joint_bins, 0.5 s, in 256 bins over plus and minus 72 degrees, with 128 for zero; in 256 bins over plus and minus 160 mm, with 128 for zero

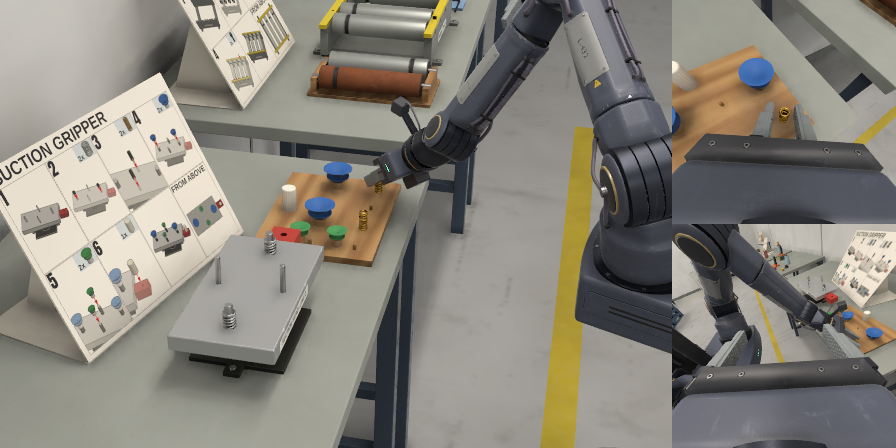R joints 18 17 4 102 48 89 68, 394 -135 320, -13 95 -27, 98 8 -20, 110. L joints -47 68 -47 109 157 33 41, 588 55 43, 74 -21 -64, -28 -96 0, 28. Torso joints 523. Camera -351 1575 951, 49 -72 -49, -82 -57 1

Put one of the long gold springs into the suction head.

128 128 128 128 128 128 128 255 128 128 128 128 128 128 128 19 128
